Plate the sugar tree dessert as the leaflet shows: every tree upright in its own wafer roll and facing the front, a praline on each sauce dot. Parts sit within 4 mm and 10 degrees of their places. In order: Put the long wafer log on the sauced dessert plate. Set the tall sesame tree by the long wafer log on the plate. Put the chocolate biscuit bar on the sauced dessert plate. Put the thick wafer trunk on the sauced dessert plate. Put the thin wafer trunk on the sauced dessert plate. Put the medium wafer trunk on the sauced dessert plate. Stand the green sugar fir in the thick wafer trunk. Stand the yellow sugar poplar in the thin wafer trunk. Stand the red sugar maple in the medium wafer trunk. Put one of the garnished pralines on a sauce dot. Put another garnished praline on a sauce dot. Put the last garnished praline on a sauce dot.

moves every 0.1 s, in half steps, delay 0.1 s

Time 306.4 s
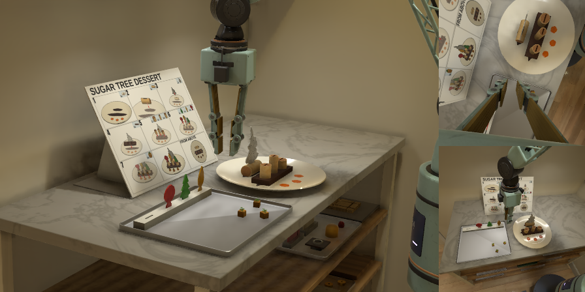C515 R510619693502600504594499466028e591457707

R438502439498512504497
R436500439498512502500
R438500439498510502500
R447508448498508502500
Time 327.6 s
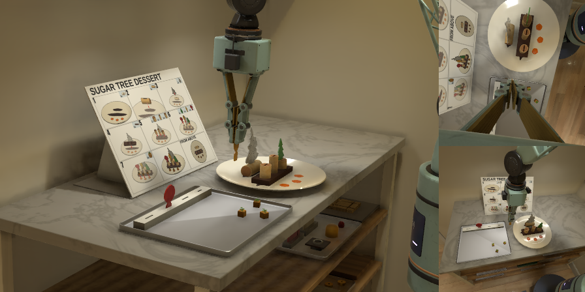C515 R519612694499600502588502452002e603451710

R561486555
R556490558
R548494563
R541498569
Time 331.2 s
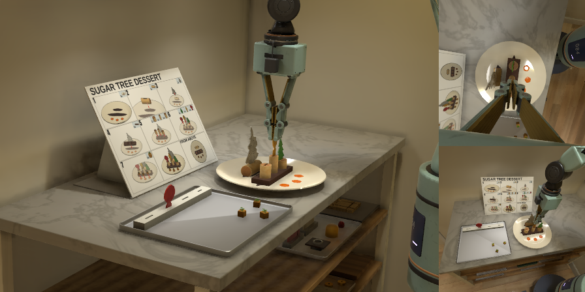C515 R544619728501600503588501452002e617444725

R500506500
hold
R500506500
R500506500
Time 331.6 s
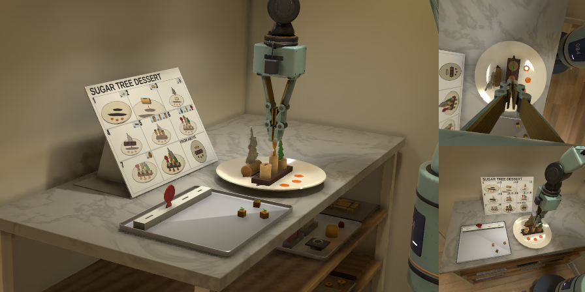C515 R544620728501600503588501452002e616445725

R500506500
R502504500
R500506500
R500506498
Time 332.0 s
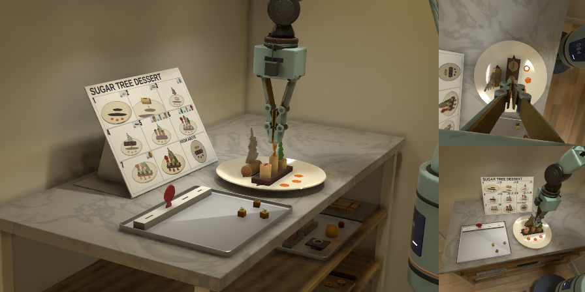C515 R544621728501600503588501452002e615445725

hold
R500502500
hold
R500502500
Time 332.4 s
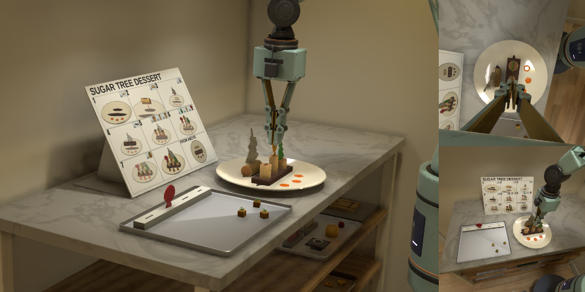C515 R544622728501600503588501452002e614445725

R500502500
hold
R500502500
hold
R500502500
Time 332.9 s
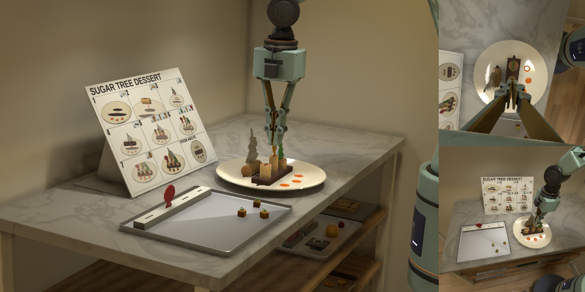C515 R544622728501600503588501452001e614445725

R500500500
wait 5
R500500500500500500508
hold
R500500500500500500514
R500500500500500500504
hold
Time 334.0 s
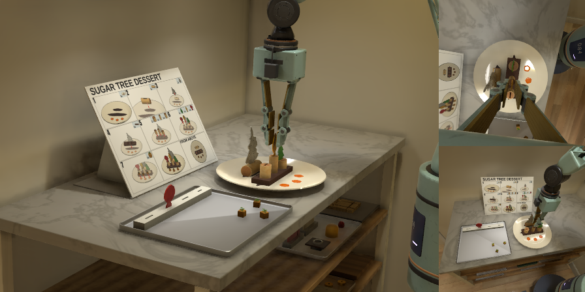C515 R544622728501600503588501452020e614445725

hold
hold
hold
R500500500500500500512
hold
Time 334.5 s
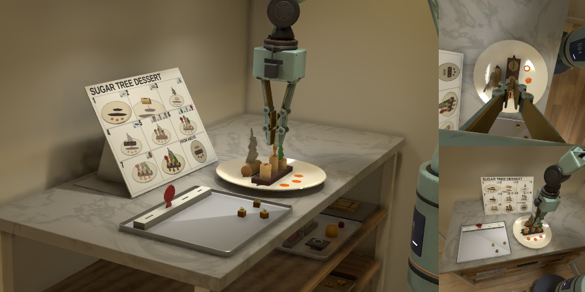C515 R544622728501600503588501452010e614445725

hold
hold
hold
hold
R500488500
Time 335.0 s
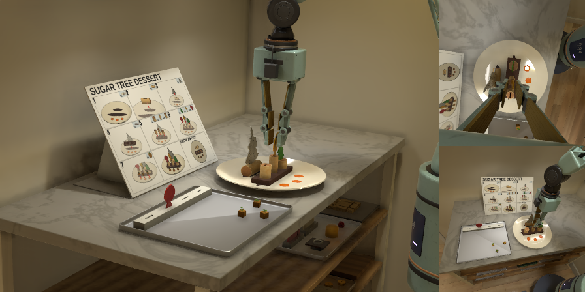C515 R544622728501600503588501452022e614445725

R500474500
R502456500
R498446498
R492444485
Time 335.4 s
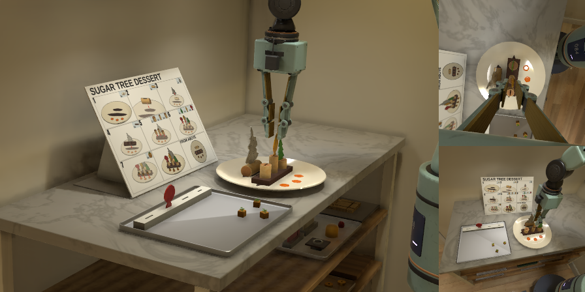C515 R544615728501600503588501452022e619444725

R479452468
R467476446
R461498434
R455510427498500500500
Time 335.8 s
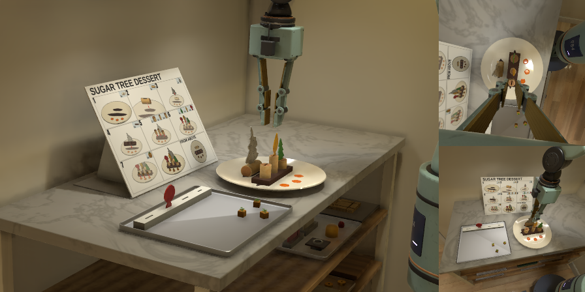C515 R539607720501600504587501452022e624442722

R456510425
R453508427
R449508430
R444512436
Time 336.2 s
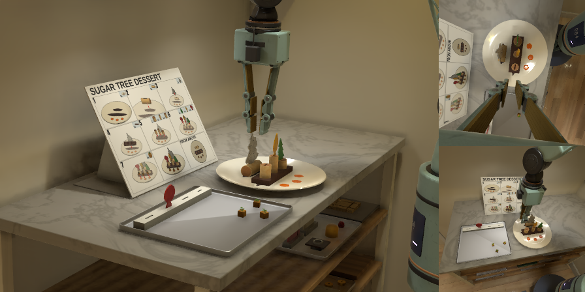C515 R529609704501600504587501451022e614445716

R440516437
R436516437
R436514437
R436514439
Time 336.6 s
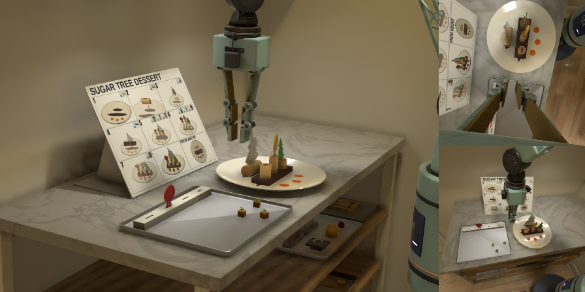C515 R516611691502600504587500451022e603450709

R438514439
R438514437
R436514437
R436514437
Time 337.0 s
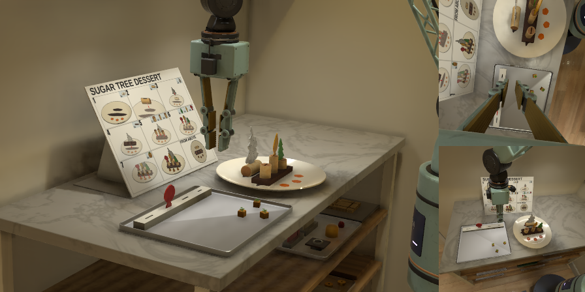C515 R503614678502600504587500451022e592457702

R438514437
R440516439
R440516439
R440516439
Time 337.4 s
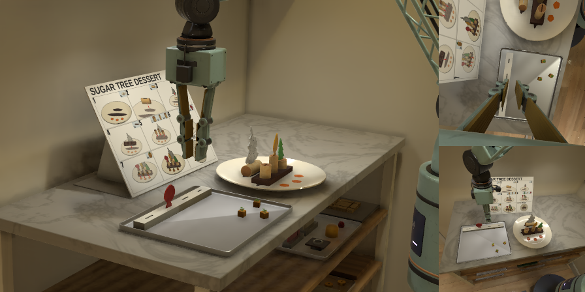C515 R489616665502600504587500451022e581465695

R442518440
R453530453
R469538469
R486536484
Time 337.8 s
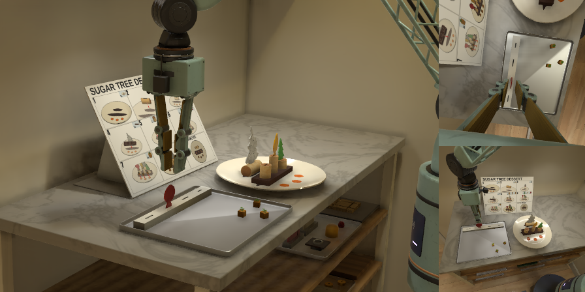C515 R479621654502600504587500451022e571474688

R496530496
R502518500
hold
hold
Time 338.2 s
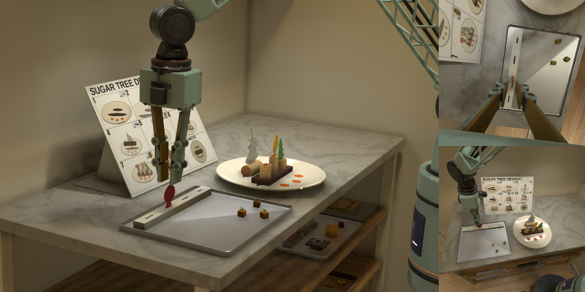C515 R478626653501600503587500452022e568477686

hold
hold
R500508502500500500503
R500518502500500500497
R500524500
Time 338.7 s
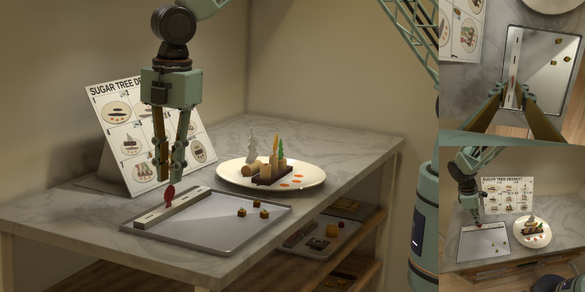C515 R478627653501600502587501452024e568477686

R500522500500500500495
R500522500
R500522502
R500520502
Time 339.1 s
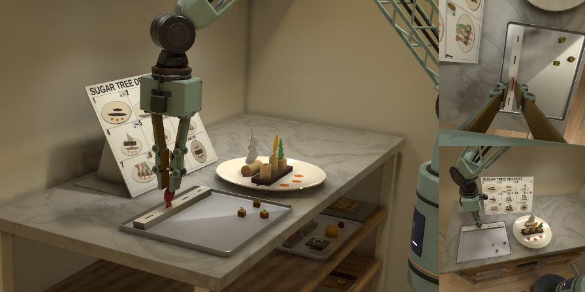C515 R478632653501600503587501452018e566479685

R498518502
R498512500
R500504500500500500503
R502500500500500500503
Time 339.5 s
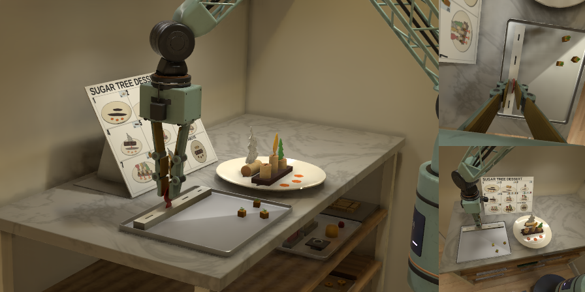C515 R477636653501600503587500452018e564481685

R500500500500500500503
R500500500500500500497
hold
hold
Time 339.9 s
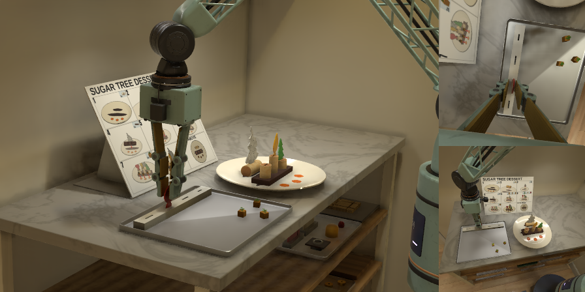C515 R477636653501600503587500452015e564481685

hold
hold
hold
R500500500500500500484
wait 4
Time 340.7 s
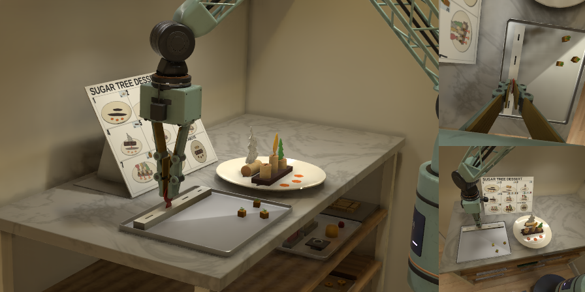C515 R478636653501600503587500452002e564481685

hold
hold
hold
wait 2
R500496500
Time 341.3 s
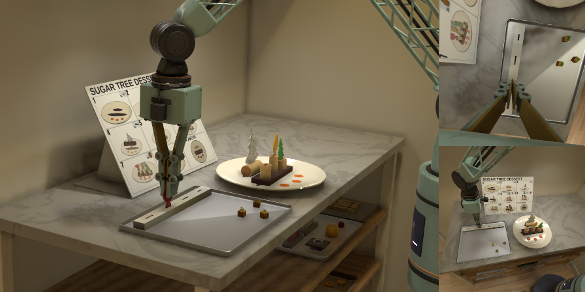C515 R478636653501600503587500452001e564481685

R500492500
R500488500
R500486498
R500482498
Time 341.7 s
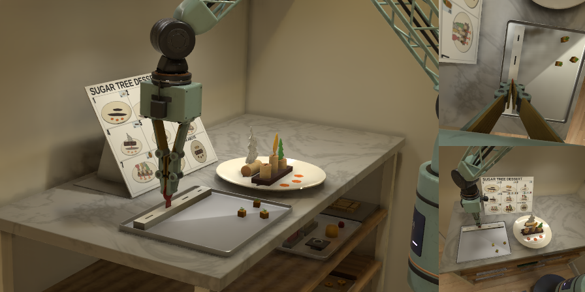C515 R478634653501600503587500452001e565480685

R500478500
R500472502
R504466504
R519456514500498500500
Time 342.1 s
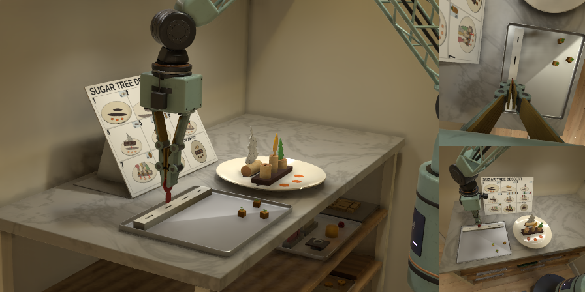C515 R478628653501600502587501452001e567478686

R533450528
R548456541500498500500
R553472548500498498500
R557484550500498496500
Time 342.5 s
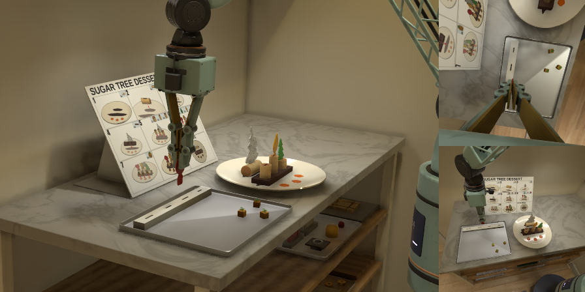C515 R486619660499600502588502453001e576470691

R559490552
R559494554
R559494554
R558494556
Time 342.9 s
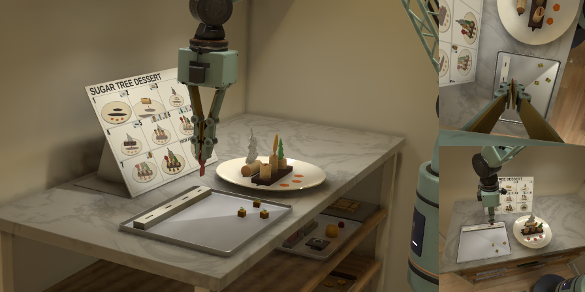C515 R498617671499600501589501453001e585462698

R560494557
R561494555
R560494557
R558494556
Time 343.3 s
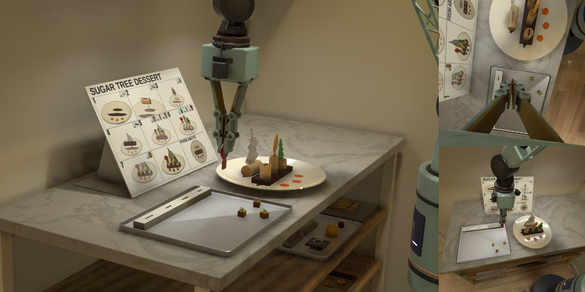C515 R511616683499600501589501453001e595455704

R558494556
R558494556
R556492558
R550494561
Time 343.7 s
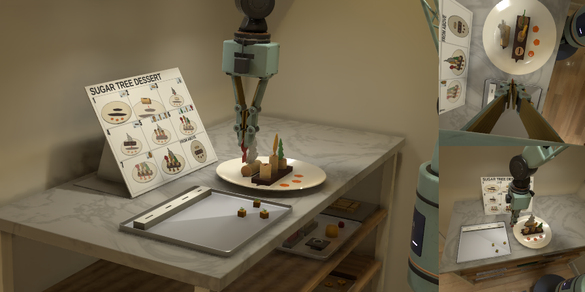C515 R524615695500600501589501453001e605449711

R546496565
R541498569
R539500570
R530512557
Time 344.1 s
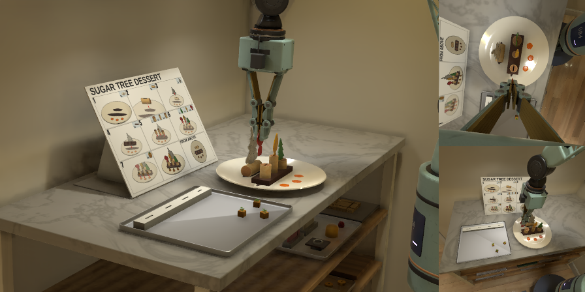C515 R534614709500600501589500454001e613446717

R520524540
R508530521
R501526506
R500516498
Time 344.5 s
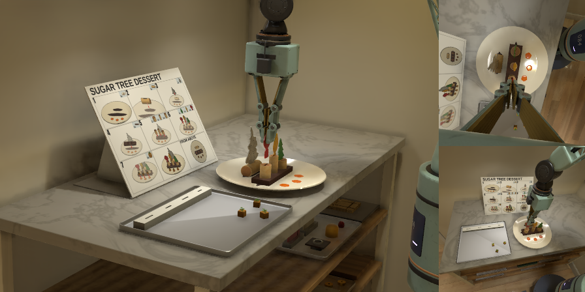C515 R538619717501600501589500453001e613446721

hold
R500500500
hold
hold
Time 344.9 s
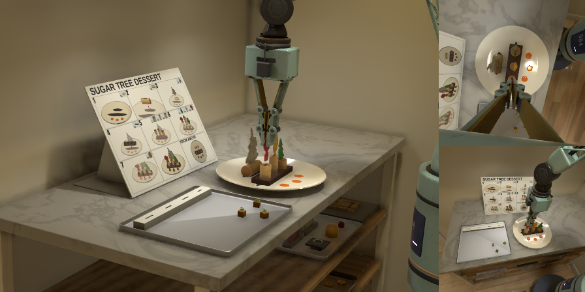C515 R538620716501600502589500454001e612446720

R500502502
R500506502
R500508502
R500506500
R500506500
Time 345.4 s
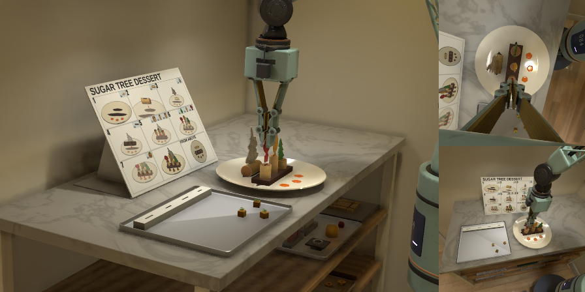C515 R538621717501600502589500453001e611447720

R500506502
R500504502
hold
hold
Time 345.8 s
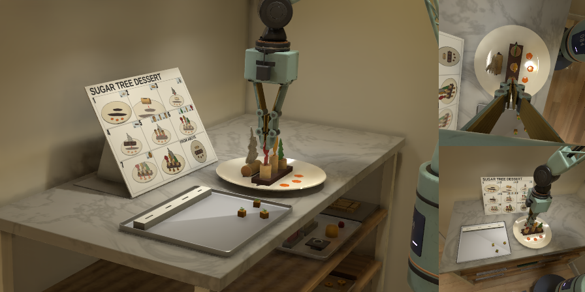C515 R538622717501600502589500453001e610447720

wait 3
R500502498
hold
R500504500
hold
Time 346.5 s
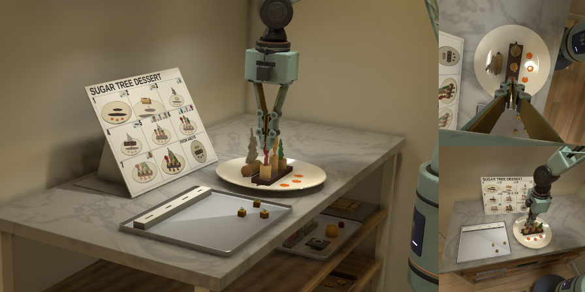C515 R538622717501600502589500453001e610447720

R500502500
R500502500
R500504500
hold
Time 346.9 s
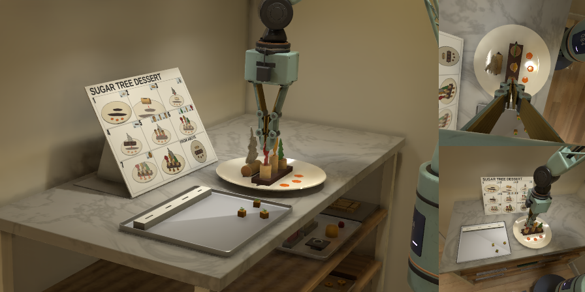C515 R538623717501600502589500453001e609447720

R500502500
R500504500
R500506500
R502506500
